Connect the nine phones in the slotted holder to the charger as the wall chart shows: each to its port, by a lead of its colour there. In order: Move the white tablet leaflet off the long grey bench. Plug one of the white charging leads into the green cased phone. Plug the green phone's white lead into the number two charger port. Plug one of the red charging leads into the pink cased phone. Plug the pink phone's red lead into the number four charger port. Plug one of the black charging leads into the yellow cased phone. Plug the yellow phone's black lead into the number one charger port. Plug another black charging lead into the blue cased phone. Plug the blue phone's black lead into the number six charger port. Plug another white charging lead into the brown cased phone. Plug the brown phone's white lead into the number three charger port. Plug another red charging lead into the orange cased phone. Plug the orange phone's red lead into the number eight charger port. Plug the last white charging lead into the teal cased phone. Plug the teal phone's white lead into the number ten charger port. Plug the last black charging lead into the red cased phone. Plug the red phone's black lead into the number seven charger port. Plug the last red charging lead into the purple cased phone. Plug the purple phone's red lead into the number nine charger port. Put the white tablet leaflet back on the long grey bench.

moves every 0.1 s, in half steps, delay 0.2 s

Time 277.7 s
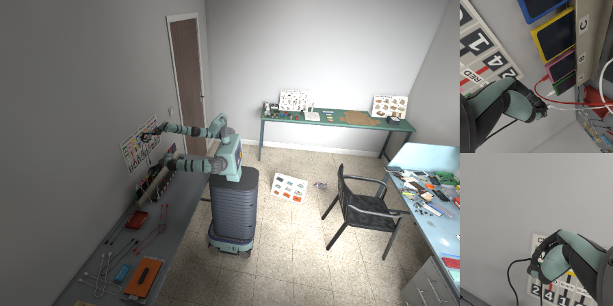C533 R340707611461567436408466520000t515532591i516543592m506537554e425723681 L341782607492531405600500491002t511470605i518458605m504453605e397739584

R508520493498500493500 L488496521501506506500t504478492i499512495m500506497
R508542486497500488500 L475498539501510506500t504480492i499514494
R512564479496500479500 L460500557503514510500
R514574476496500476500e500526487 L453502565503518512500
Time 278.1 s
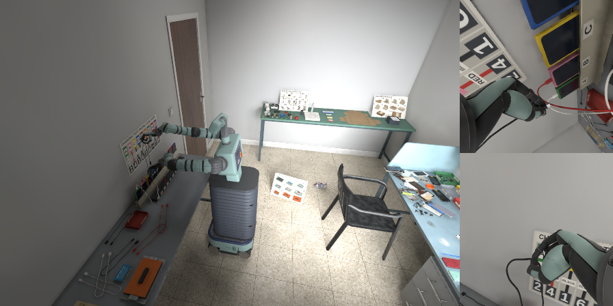C533 R341712609465568435406471520000t515532591i516543592m506537554e425725680 L338782612487531406599503487001t512468605i520456606m503452605e397741589

R514572476494500475500 L455504564502520514500
R514564483496500479500 L465508551501516511500
R512550489499500489500 L478516534502510507500
R508536493499500494500 L489524520502506504500t505480492i495513494m501508496
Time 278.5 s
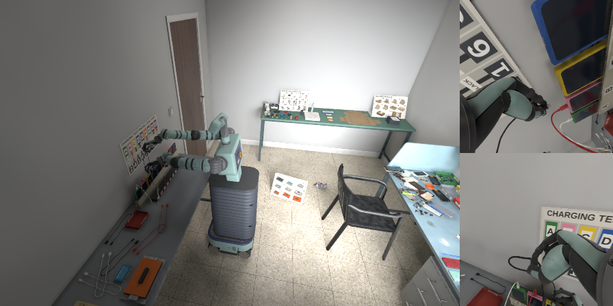C533 R343729604477570433403489521000t515532591i516543592m506537554e424731677 L327785625474531409597511476001t512468605i521458606m503452605e400746602

R505526497 L497530508
R504516501 L503522500t505482493i496511495m501507497
L506508499t505485495i497510496m501506497
hold
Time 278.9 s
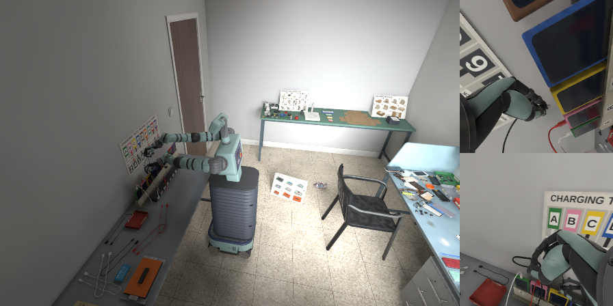C533 R344736603479571433403491522000t515532591i516543592m506537554e424736678 L325791628471531409596513474001t511468605i519457606m503452605e402750607

hold
hold
hold
hold
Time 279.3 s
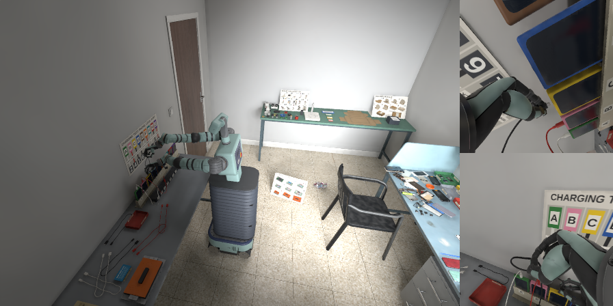C533 R344736603479571433403491521000t515532591i516543592m506537554e424736678 L325791628471531410596513474002t513469605i517455606m504454604e402751606

L502496497t504484494m500504499
Lt504483494i500513495
Lt504483493m500504498
Li499514494
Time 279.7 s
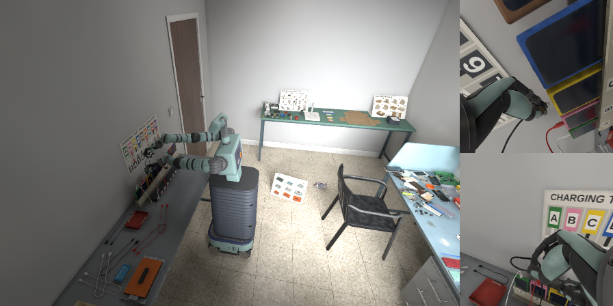C533 R344736603479571433403491521000t515532591i516543592m506537554e424736678 L325791628471531410596513474002t513469605i518455606m504454605e402750606

Lt503482493
Li495513494m500505497
L506496499t504473488i493517491m500509496
L510496497500500503500t505475489i496517492m500509496
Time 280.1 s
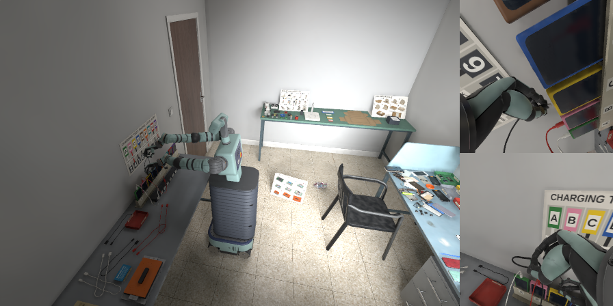C533 R344736603479571433403491521000t515532591i516543592m506537554e424736678 L325791628471531410596513474001t513469605i520457606m504452605e402750606

Li500517492
Lt507474488
L506500499i499518492
L506504499t506473487i500519491
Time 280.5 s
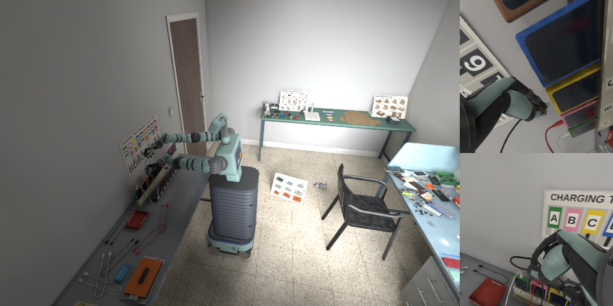C533 R344736603479571433403491521000t515532591i516543592m506537554e424736678 L326791627471531410596514474001t513469605i516456606m503454605e402750605

L506504499500500503500t504473487i499520490
L504504498502500507500i498522489m501507496
L504506498502500507500t504471485
L504506501502500504500t505468483i498524487m501509495
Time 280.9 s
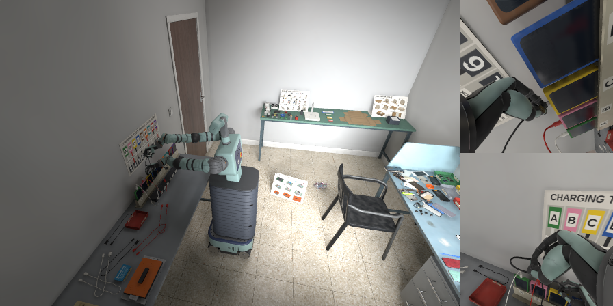C533 R344736603479571433403491521000t515532591i516543592m506537554e424736678 L326792627470531410595517474001t513468605i518455606m503455605e402752605

L504506501t506468482i498525487
L503506500502500501500i498525486
hold
hold
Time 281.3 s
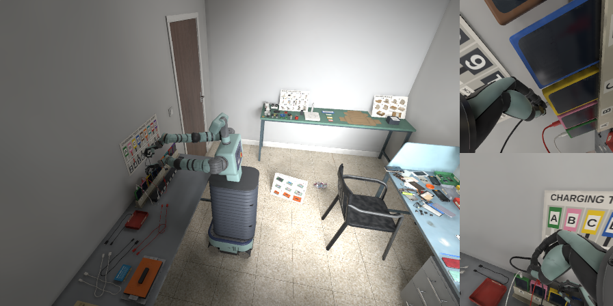C533 R344736603479571433403491521000t515532591i516543592m506537554e424736678 L326793627469531410595520474000t512467604i518455606m504454605e402752606

hold
L504498501
L503490502
L502486501
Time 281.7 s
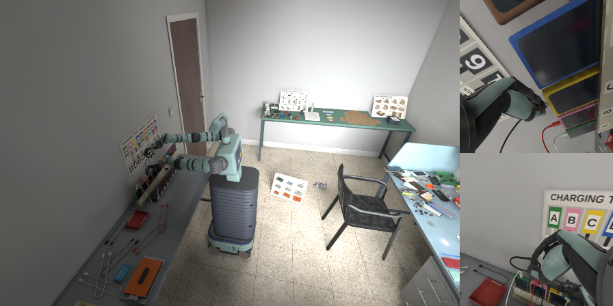C533 R344736603479571433403491521000t515532591i516543592m506537554e424736678 L326793627469531410595520474000t512467604i518455606m504453605e402752605

L503484500e499488502
Le501490506
hold
hold
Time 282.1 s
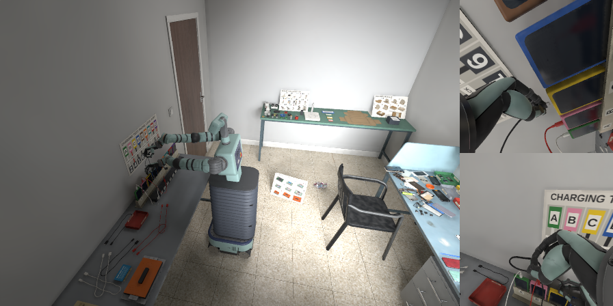C533 R344736603479571433403491521000t515532591i516543592m506537554e424736678 L326791627469531410595519474000t513467604i518455606m504453605e401750605

hold
L507500498500504500500
L510504497498506499500
L508504496
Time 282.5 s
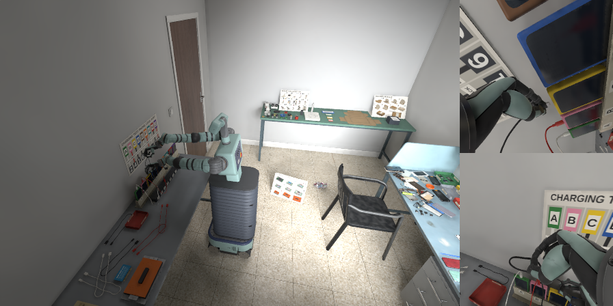C533 R344736603479571433403491521000t515532591i516543592m506537554e424736678 L326791627468531411594519473000t513467604i518455606m504453605e401750604

L506504499500500500500
L503506500502500504500
L503506500502500507500
L506506499501500506500
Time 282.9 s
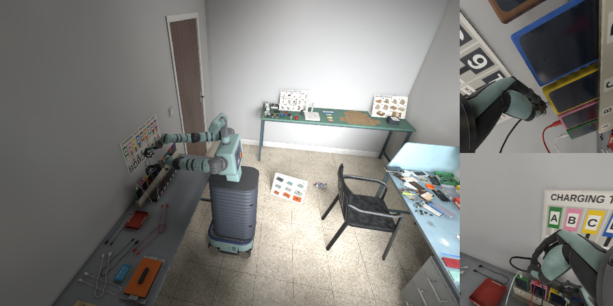C533 R344736603479571433403491521000t515532591i516543592m506537554e424736678 L326793627467531411594520472000t512467604i518455606m504453605e401750603

L504508498502500504500
hold
Lt508469482m500511493
L504504498500500500500
